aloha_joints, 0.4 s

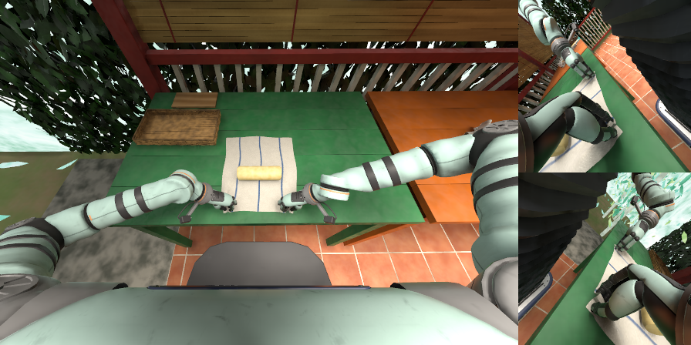R joints 73 56 -111 120 -147 19 -161, 304 -103 13, 0 1 -100, 12 99 1, 11, tips 12 25 105, 18 51 106, 3 48 105. L joints 27 53 -55 119 78 -58 -11, 305 112 13, 0 -1 -100, -11 99 -1, 5, tips 13 -30 105, 17 -49 107, 3 -45 106. Torso joints 294. Base. Head 0 55. Camera 101 0 607, 51 0 -86, 0 -100 0
[0.466, 0.921, -0.966, 2.080, 1.367, -1.018, -0.193, 0.06, 0.013, -0.030, 0.105, 0.017, -0.049, 0.107, 0.003, -0.045, 0.106, 1.268, 0.975, -1.944, 2.087, -2.565, 0.337, -2.809, 0.14, 0.012, 0.025, 0.105, 0.018, 0.051, 0.106, 0.003, 0.048, 0.105, 0.294, 0.000, 0.000, 0.000, 0.000, 0.959]

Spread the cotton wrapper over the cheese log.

[0.465, 0.920, -0.968, 2.073, 1.367, -1.019, -0.200, 0.00, 0.013, -0.040, 0.104, 0.017, -0.047, 0.106, 0.003, -0.041, 0.105, 1.266, 0.970, -1.948, 2.078, -2.563, 0.335, -2.811, 0.00, 0.012, 0.034, 0.105, 0.018, 0.051, 0.105, 0.003, 0.040, 0.105, 0.294, 0.000, 0.000, 0.000, -0.001, 0.959]
